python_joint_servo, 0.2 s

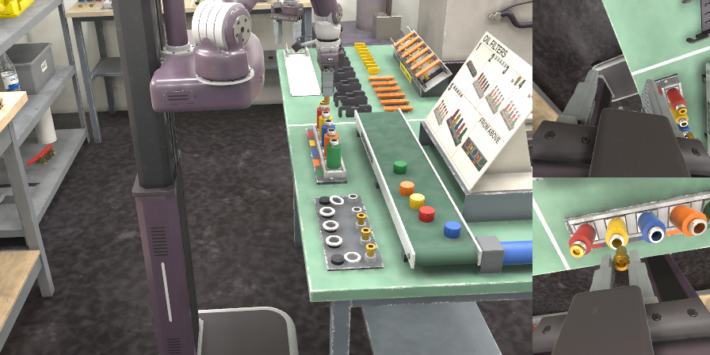R joints -54 53 14 78 0 36 54, 338 188 1041, -1 -2 -100, 0 -100 2, 21. L joints 57 24 22 112 -1 22 1, 245 477 1109, 0 1 -100, 84 -54 0, 57. Torso joints 915. Base. Camera 118 -1517 1683, 2 88 -47, 100 -4 -4
right.servo_j([-0.935, 0.919, 0.239, 1.369, -0.006, 0.632, 0.939])
right.gripper.move(0.021)
left.servo_j([0.995, 0.414, 0.380, 1.951, -0.014, 0.389, 0.013])
left.gripper.move(0.057)
torso.move(0.915)
base.move(0.000, 0.000, 0.000)

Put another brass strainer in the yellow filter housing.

right.servo_j([-0.942, 0.932, 0.230, 1.349, 0.002, 0.641, 0.945])
right.gripper.move(0.000)
left.servo_j([0.994, 0.412, 0.380, 1.953, -0.014, 0.389, 0.013])
